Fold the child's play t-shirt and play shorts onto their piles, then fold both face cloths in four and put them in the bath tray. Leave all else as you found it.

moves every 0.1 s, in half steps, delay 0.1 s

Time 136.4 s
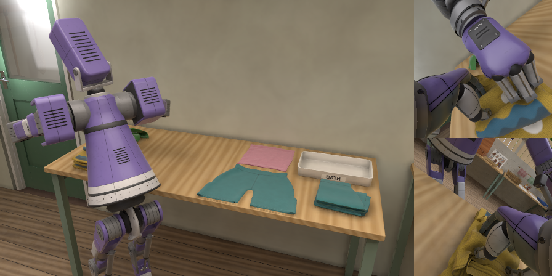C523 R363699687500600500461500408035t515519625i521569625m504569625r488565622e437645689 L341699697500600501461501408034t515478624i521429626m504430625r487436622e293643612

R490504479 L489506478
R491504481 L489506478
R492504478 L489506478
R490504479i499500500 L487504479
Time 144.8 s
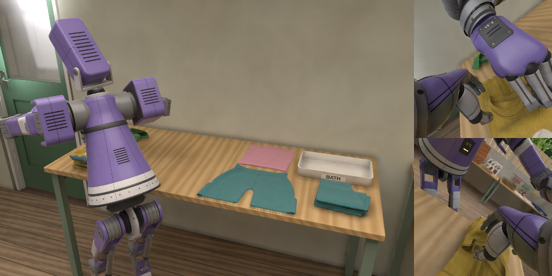C523 R361688679498600493461493408050t515514625i521579626m504580626r488580622e438644690 L337687692499600497461496408051t515486624i521420625m504420625r487419622e287636608

R500522500 L501518504e503502503
R499522498 L500520500
R500520500 L499522498
R501520502 L499524498
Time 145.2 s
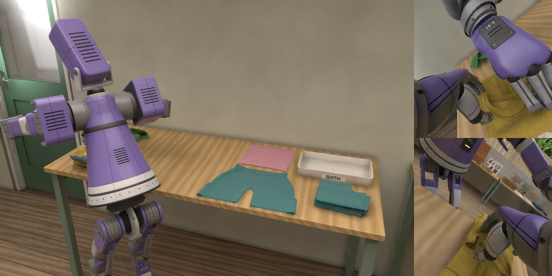C523 R361693679498600493461493408050t515514625i521579626m504580626r488580622e438646689 L337692693499600496462496408051t515486624i521420625m504420625r487419622e288637610

R500520500e500500500 L500522500
R500518500 L500522500
R500514500 L500518500
R500508500 L500510500
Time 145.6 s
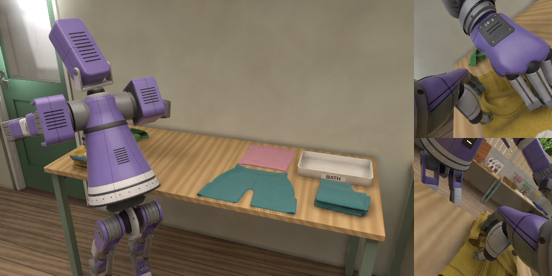C523 R361697679498600493461493408050t515514625i521579626m504580626r488580622e438646689 L337697693499600496462496408051t515486624i521420625m504420625r487419622e289640609

hold
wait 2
R501500502t500502500i500499500m500499500r500496500 L500502503t500499500i500501500m500501500r500505500
R503500503t501508499i499496499m500498499r500494500 L501500504t501493500i500504500m500502500r500506500
R501502504t501513498i499493499m500496499 L503500503t501487499i500507499m500504499
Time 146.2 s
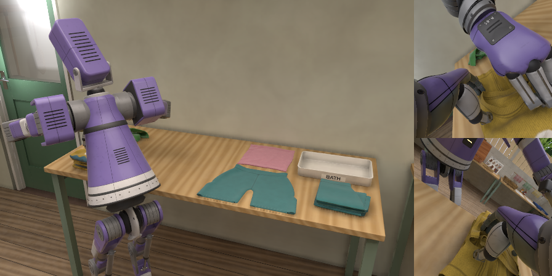C523 R361698679497600493461493408049t515515625i521579626m504579626r488578622e438647688 L337698693499600497462496408050t515486624i521421625m504420625r487422622e289641609

R501500504t501515498i500491499m500495499r500496500 L503498503t501485498i500508499m500505499r500503500
R501500504t500512498i500493499m500495499r500496500 L502500506t501487498i500508499m500506499r500504500
R502500506t500508498i500494499m500494499r500495500 L502500506t500491499i500506500m500505500r500505500
R502500506t500506499i500495499m500494500r500495500 L504500505t500494499i500506500m500505500r500505500
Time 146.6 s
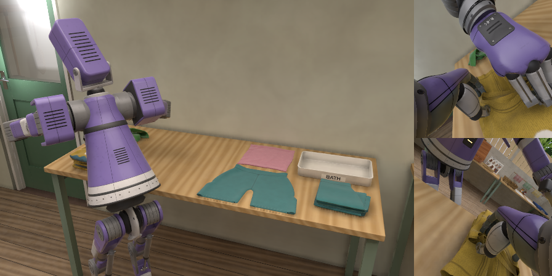C523 R361698680497600493461493408025t516531622i521569624m504574624r488572622e438647688 L338698694499600496462496408027t516470622i521430624m504426624r487427622e290641610

Rt500504499i500495499m500495500r500496500 L501498504t500495499i500505499m500505500r500505500
R501500504t500504500i500496500r500497500 L501498504t500495499i500505499m500505500r500505500
R502500506t500504500i500496500m500497500r500496500 L501500504t500495499i500504499m500504499r500505500
Rm500497500 Li500503500m500503500
